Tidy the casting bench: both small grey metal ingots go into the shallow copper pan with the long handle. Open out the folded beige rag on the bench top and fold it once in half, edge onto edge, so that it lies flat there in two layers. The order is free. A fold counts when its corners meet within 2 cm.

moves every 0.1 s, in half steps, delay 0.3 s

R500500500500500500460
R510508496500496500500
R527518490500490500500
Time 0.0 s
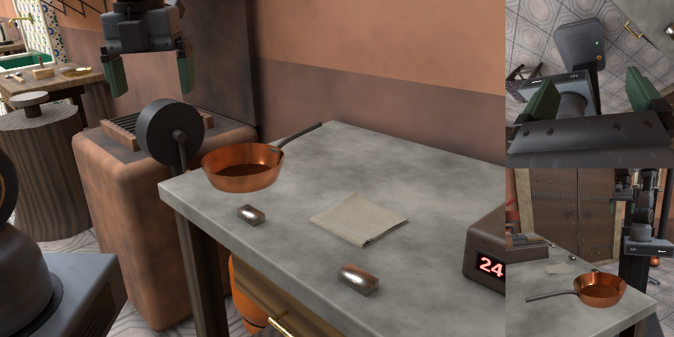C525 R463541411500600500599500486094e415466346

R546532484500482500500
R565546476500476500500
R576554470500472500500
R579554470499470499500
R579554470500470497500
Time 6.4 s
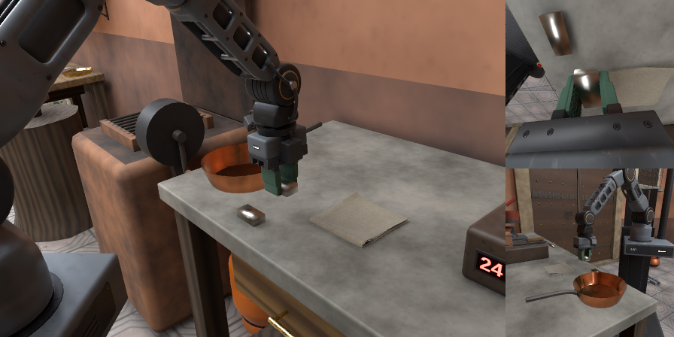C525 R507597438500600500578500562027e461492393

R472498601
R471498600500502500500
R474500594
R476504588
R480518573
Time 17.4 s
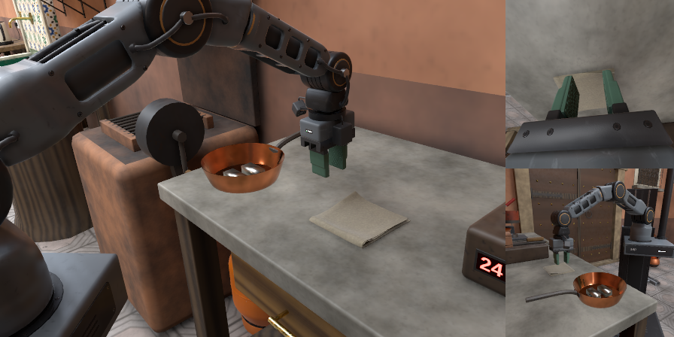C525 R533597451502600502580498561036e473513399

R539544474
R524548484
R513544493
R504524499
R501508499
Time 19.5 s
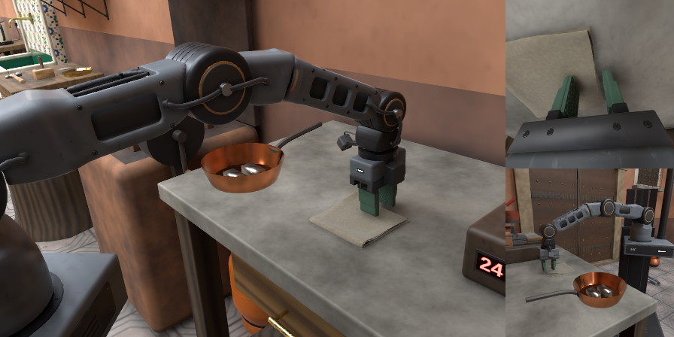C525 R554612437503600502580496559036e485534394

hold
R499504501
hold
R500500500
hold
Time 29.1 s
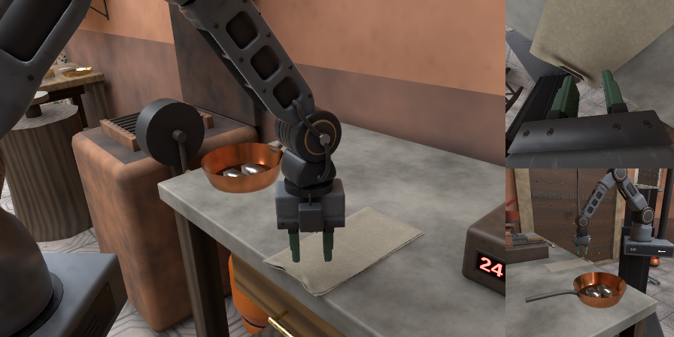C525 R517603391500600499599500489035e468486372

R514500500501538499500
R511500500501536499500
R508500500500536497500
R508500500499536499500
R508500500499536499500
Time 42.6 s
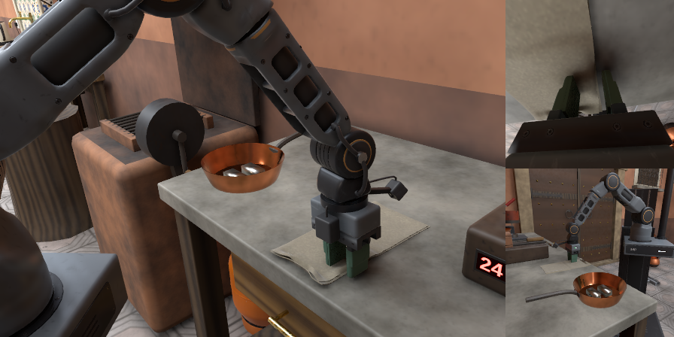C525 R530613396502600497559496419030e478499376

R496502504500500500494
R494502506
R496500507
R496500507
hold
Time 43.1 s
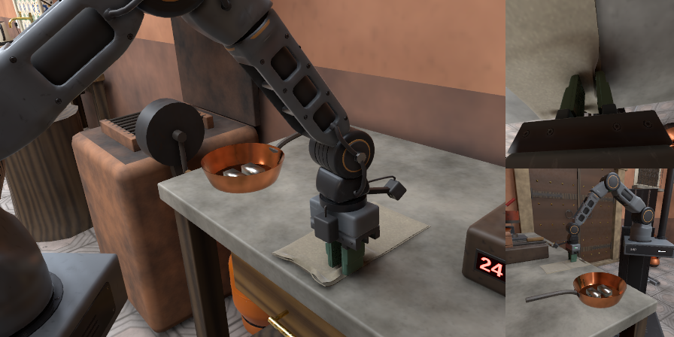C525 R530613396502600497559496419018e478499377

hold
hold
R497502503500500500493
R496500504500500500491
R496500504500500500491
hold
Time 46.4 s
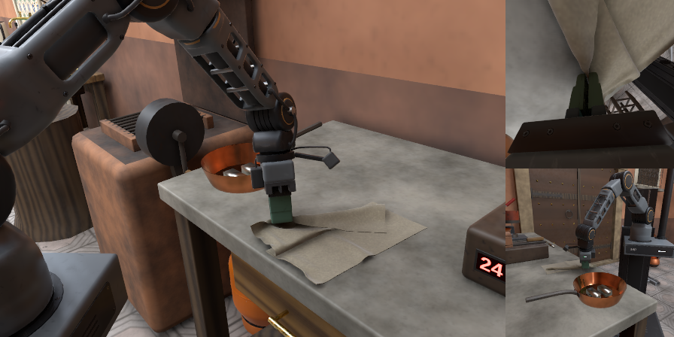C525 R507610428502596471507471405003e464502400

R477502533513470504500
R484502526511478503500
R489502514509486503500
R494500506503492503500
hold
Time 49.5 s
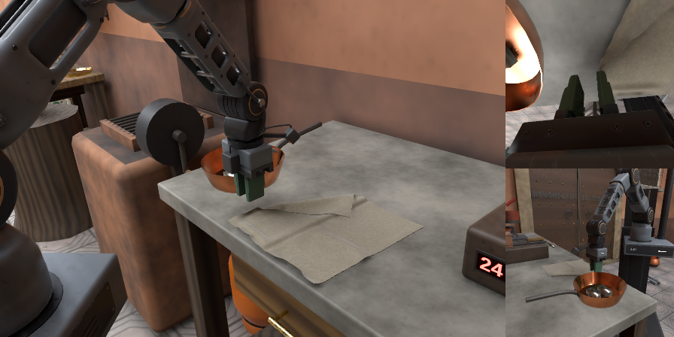C525 R494605448499600503559503419022e457496400

R585502454
R585500454499500499500
R587500453499500499500
R584500456
R574500460499500499500
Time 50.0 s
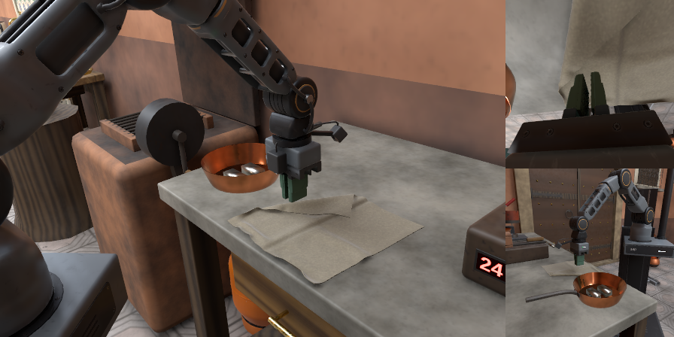C525 R516603437499600502559502419008e467499393

R556500471
R535500481499500499500
R521500490
R511500494499500499500
hold
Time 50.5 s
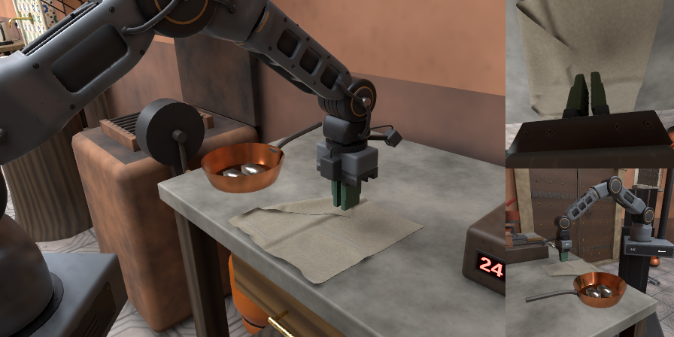C525 R537603426500600501559501419008e477506388

R500500500
hold
hold
R494522500
R490544499
R492550500
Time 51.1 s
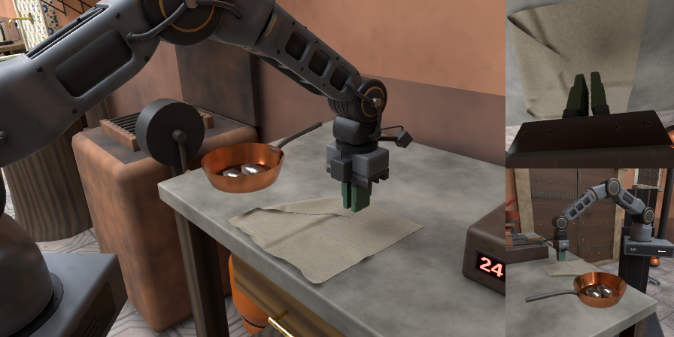C525 R540603424500600500559500419008e479508388

R496540507
R496522524
R494508538
R494502544
R494500547
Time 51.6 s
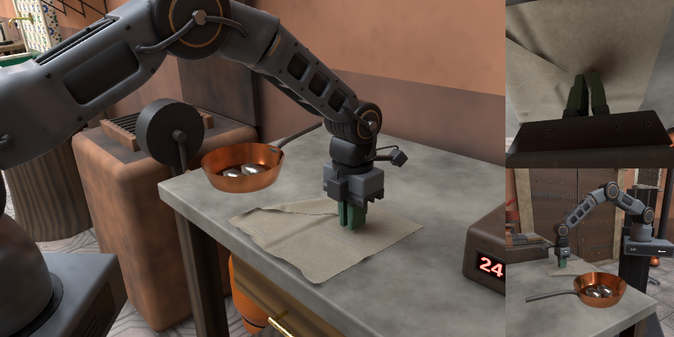C525 R539613425500600500559500419008e480512389

R494500552
R493500557
R493500557
R493500557
R491500555
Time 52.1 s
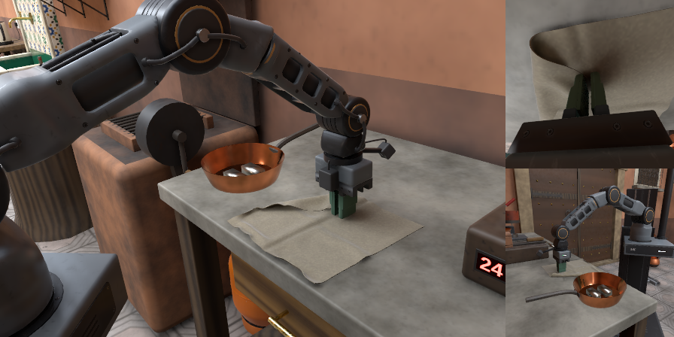C525 R537613437500600500559500419008e479518395

R493498557
R491498564507500496500
R492498569511500491500
R492494572512500487500
R492490569512500487500
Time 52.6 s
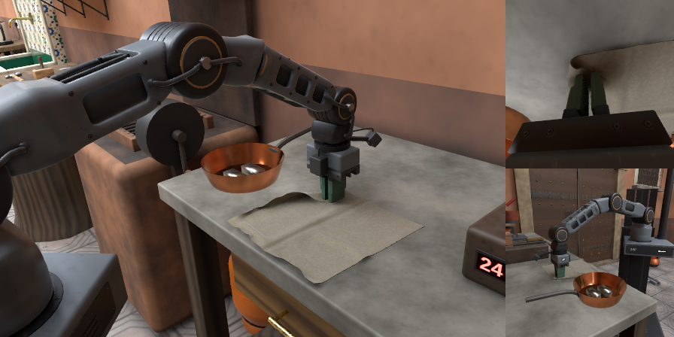C525 R535613454501600500559500419008e477528402

R491470555511500491500
R489450534507500496528
R469450498500500500500
R441464466496500504500
R423476445493500507500
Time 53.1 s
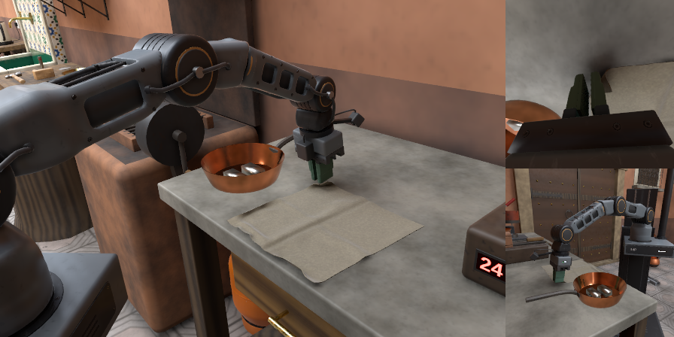C525 R532608471510599511559503420008e472532408

R417486437493500507500
R414490434492500509500
R414490434493500510500
R418492438493500510500
R425492442492500509500
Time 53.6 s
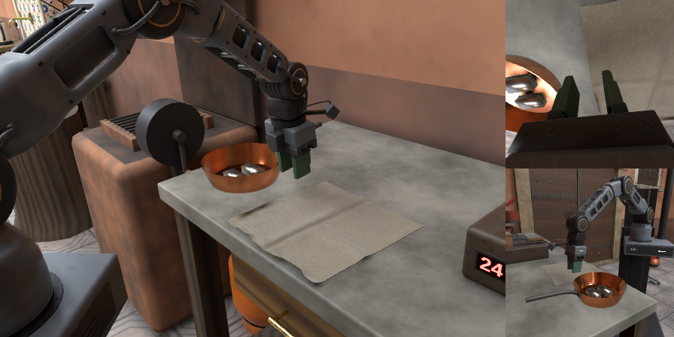C525 R514601460506600507559502419036e465508404

R443494456
R461498468
R478500482
hold
hold
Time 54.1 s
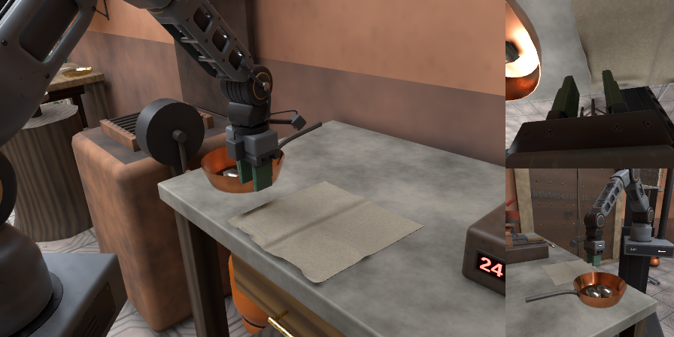C525 R495598445500600502559501419036e456492397

hold
hold
R501518501499498501500
R504538501
R504548501
R503548500
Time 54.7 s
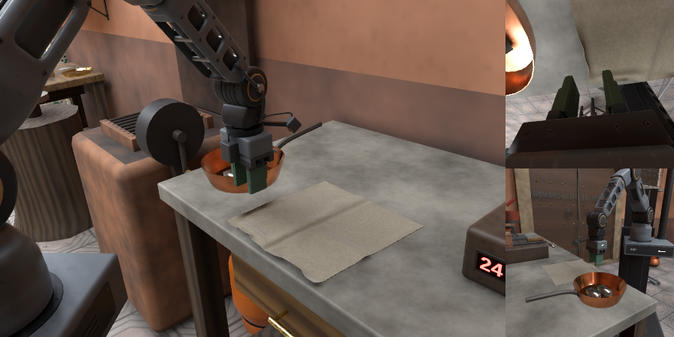C525 R494598443500600501559501419036e455490396

R501540499
R501528499
R500514500
hold
hold
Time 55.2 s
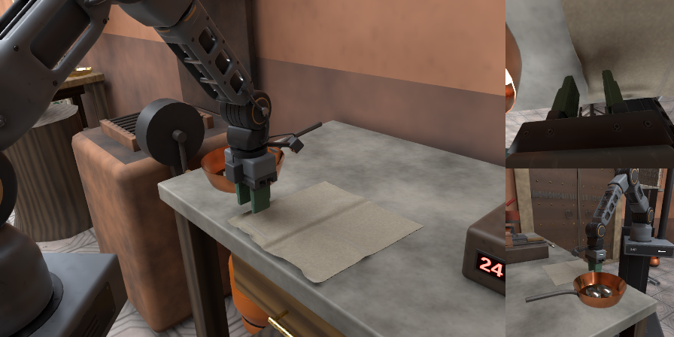C525 R494610444499600501560501420036e459497400

hold
R500500500
R500502500
R500506500
R500506500
R500506500
R500504500
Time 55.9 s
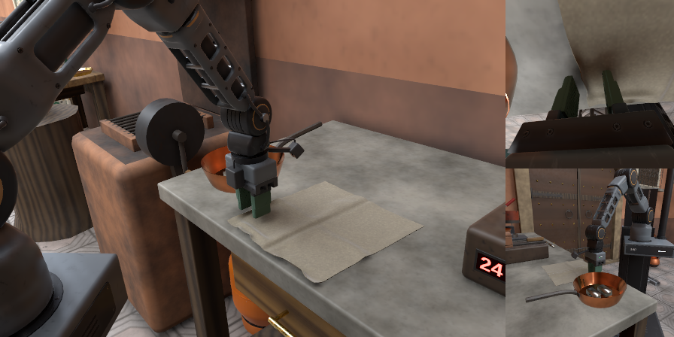C525 R494612444499600501560501420036e459498401

R500504500
R500504500
R500504500
R500504500
R500500500
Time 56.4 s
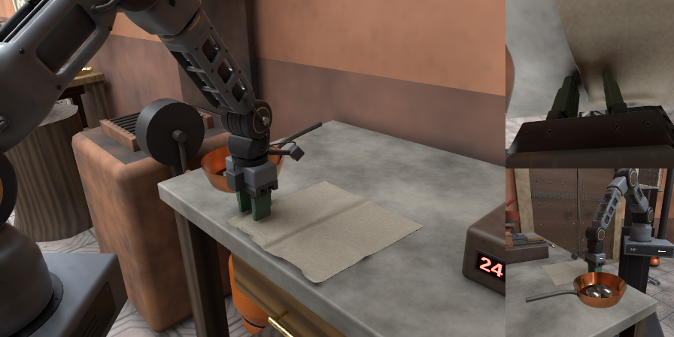C525 R494613444499600501560501420036e460499401

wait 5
R500500500500500500494
hold
hold
R500502500
R500502500501500501494
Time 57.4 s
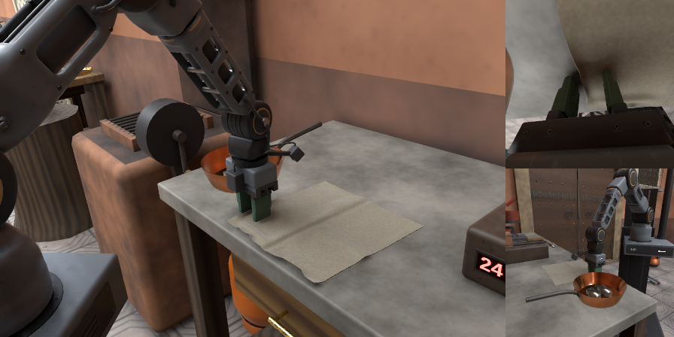C525 R494613444499600501560501420036e460499401

R501500499
R503500497500502500493
R504502496
R504500493
R504500493
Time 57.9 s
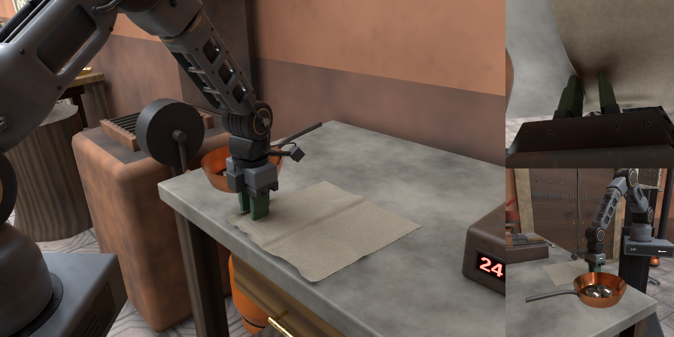C525 R494613444499600501560502420024e460499401

R506502494
hold
hold
hold
hold
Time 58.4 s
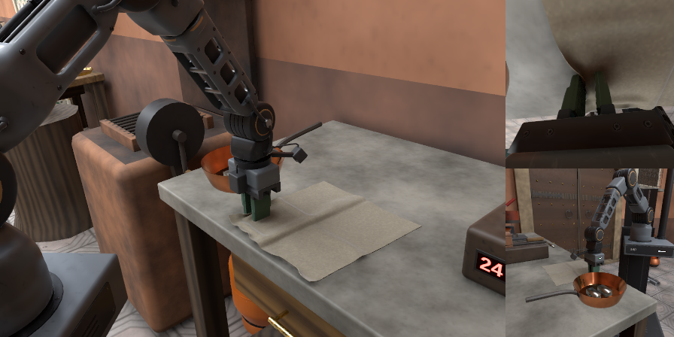C525 R496614442499600501559502419017e461499400

R500500497500500500493
R501500496500500500491
R503500497500500500491
R503500497500500500494
R503500497
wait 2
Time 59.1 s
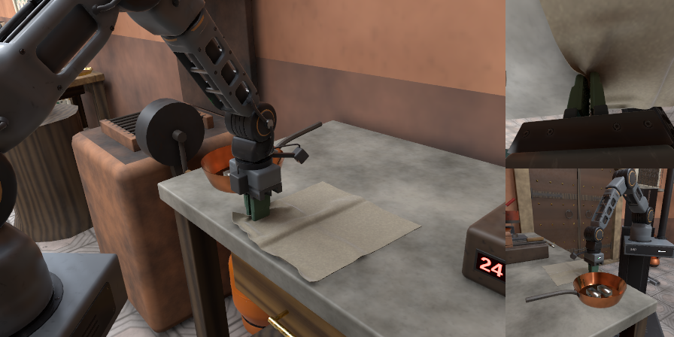C525 R496613441499600501559502419006e461499400

hold
hold
R501500499501498501500
R506494494509498505500
R508486489516496510500
R512484481519492515500
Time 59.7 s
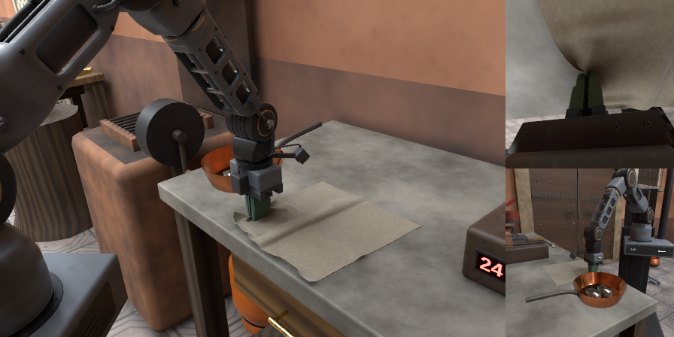C525 R496613441499600501559502419003e461499400

R517486477520488517500
R522488471520482517500
R525490466519476515500
R529494458512474511500
R532498453506476506500
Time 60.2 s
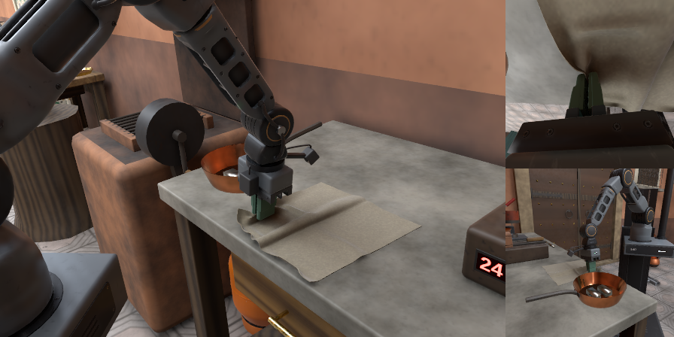C525 R499611437488598514563518424003e465497394

R534500450501478501500
R536500448500482500500
R537502450
R537504450
R534504450497506497500
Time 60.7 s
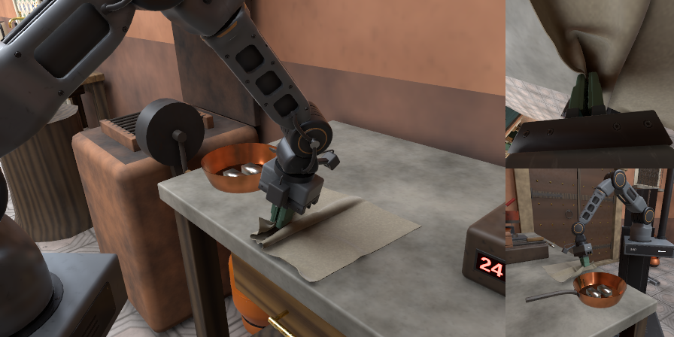C525 R507609426476595519575531442003e472498386

R534502450493514493500
R536500451493518490500
R534500453491520489500
R529502458490518490500
R525504466490516490500
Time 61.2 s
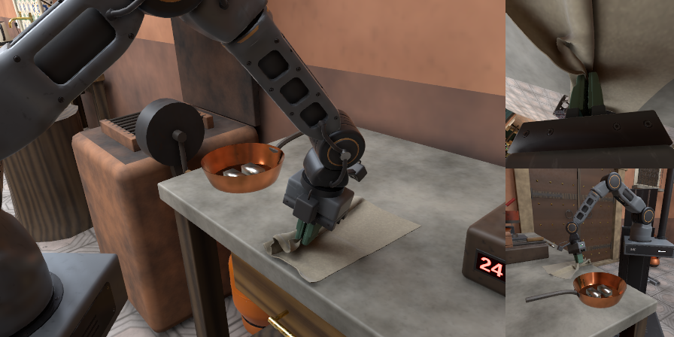C525 R516610413477596518576530442003e477499379

R522502471491514492500
R515500478493510493500
R508500489
hold
hold
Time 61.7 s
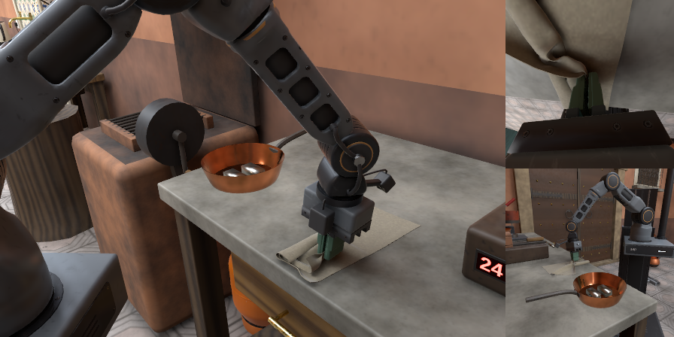C525 R525610402488598513567517428003e478498375

hold
R500500500500500500519
hold
hold
hold
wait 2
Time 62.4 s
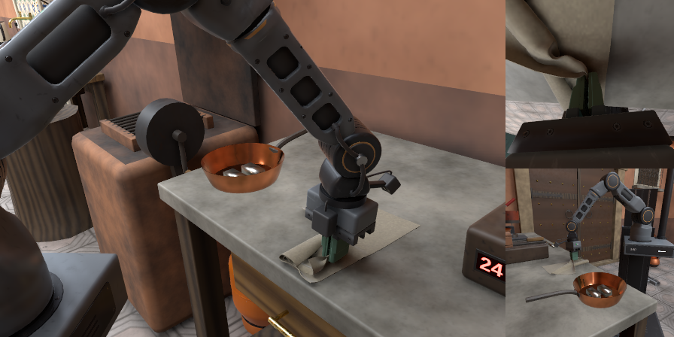C525 R526610400491599511565514426003e478498374

R501502499494504497500
R503504494489508492500
R505506491484510488500
R507506490483510486500
R508506489486508489500
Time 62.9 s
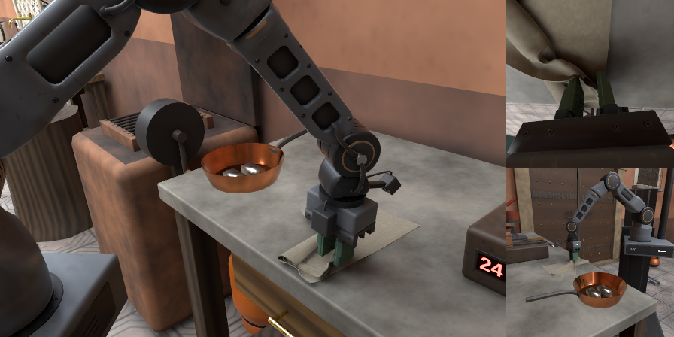C525 R527610400492599509565513425022e478498375

R512504484491504495500
R517504477
R521502470499500499500
R515486476
R508456491
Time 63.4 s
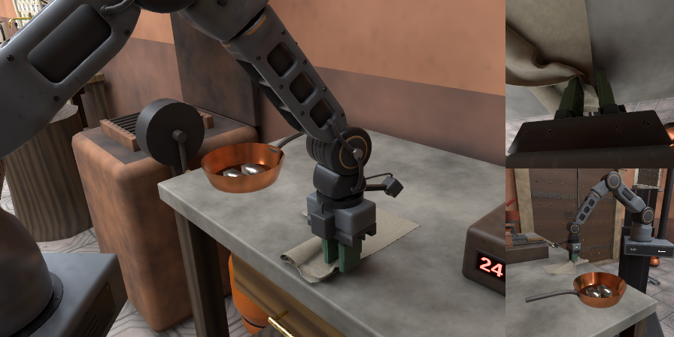C525 R529612396502600497559497420022e477498377

R500444508500496500514
R495456526500488500500
R494474530500480503500
R496488524500470503500
R498498520500466500500
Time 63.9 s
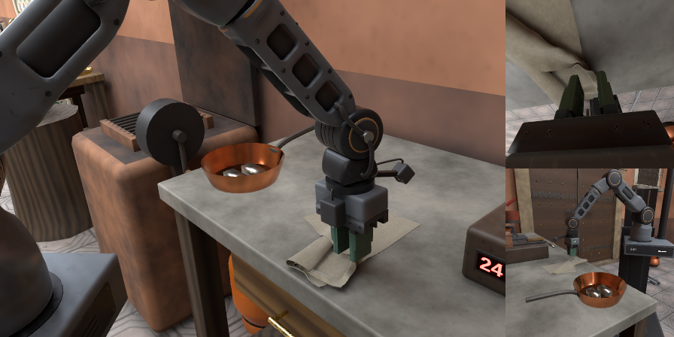C525 R532605393503600497560496420022e476494374

R496500524500464500500
R494500530500464503500
R494500533500462503500
R495500534500464500500
R495500534500464500500
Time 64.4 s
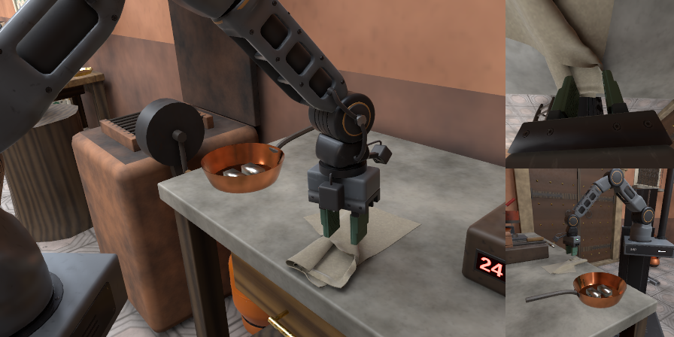C525 R530601401502600497582497442036e474493376

R495500534501464501500
R494502533500464503500
R494502533500464503500
R495500534501464501500
R495498534500464500500
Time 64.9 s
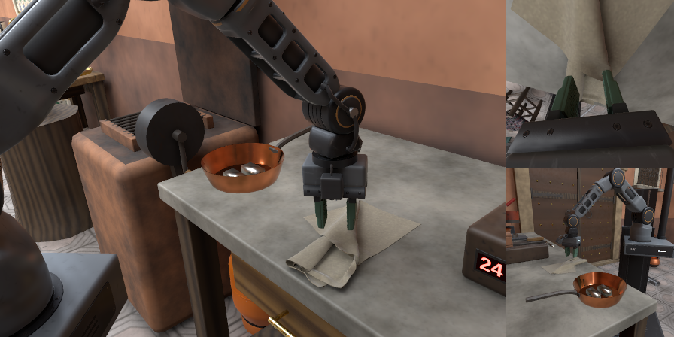C525 R529601409501600498596498471036e473495381

R494500533500464500500
R492500534501464501500
R495500534501464501500
R495500534499464501500
R494500533499464501500
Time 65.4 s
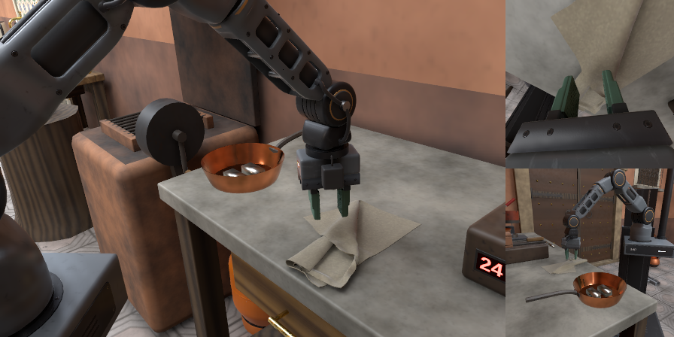C525 R527602419500600499600500508036e472497385

R494500533501464501500
R494500533501464501500
R495500528501466501500
R498500520501468501500
R496504518500478500500
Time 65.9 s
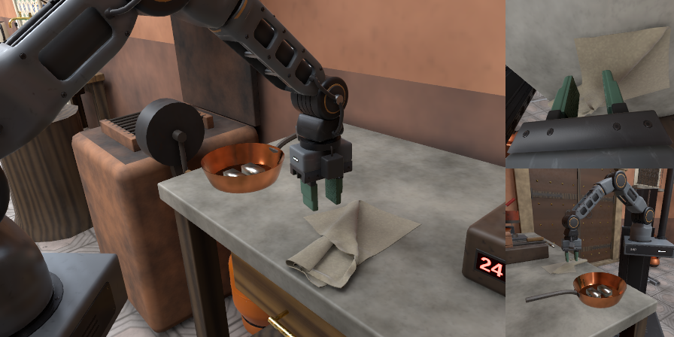C525 R526602427500600499592501539036e471500389

R494508530
R495508531500498500500
hold
R500500503
hold
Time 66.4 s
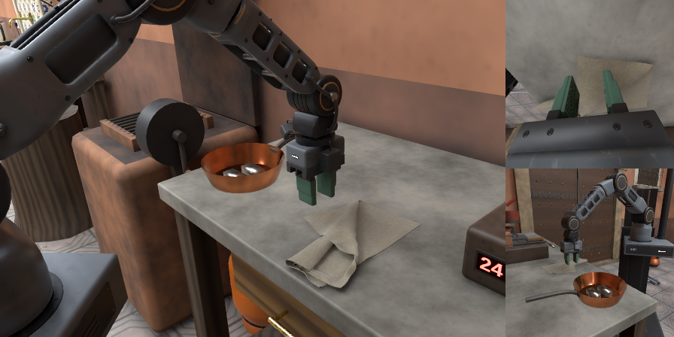C525 R524603436499600499581501559036e471502393

hold
R501500493500506500494
R503498486500512500500
R502498474500522500500
R504500467500530500500
R505500460500532500500
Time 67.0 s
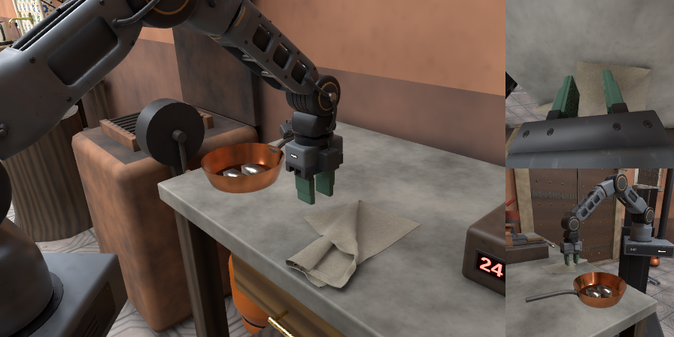C525 R524603436499600499582501558036e471503394

R506498459500534500500
R503498459500536500500
R503500459500536500500
R505498460500534500500
R505498460500534500500
